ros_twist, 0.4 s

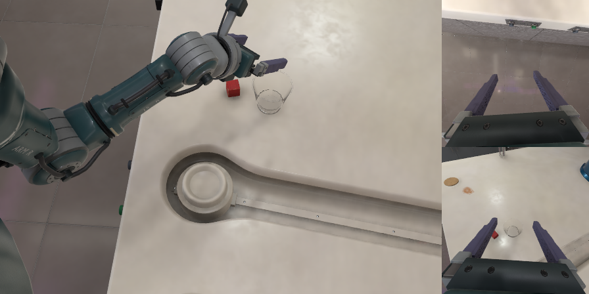R 376 -452 249, 64 -46 -62, -58 -81 0, 80. L 242 13 222, 0 -12 -99, -98 -18 2, 80. Camera -151 -418 829, 48 4 -87, 6 -100 -1

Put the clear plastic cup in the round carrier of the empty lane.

right_twist: {linear: {x: 0.001, y: 0.000, z: -0.049}, angular: {x: 0.00, y: 0.00, z: 0.00}}
right_gripper: {position: 0.080}
left_twist: {linear: {x: 0.001, y: 0.000, z: -0.049}, angular: {x: 0.00, y: 0.00, z: 0.00}}
left_gripper: {position: 0.080}
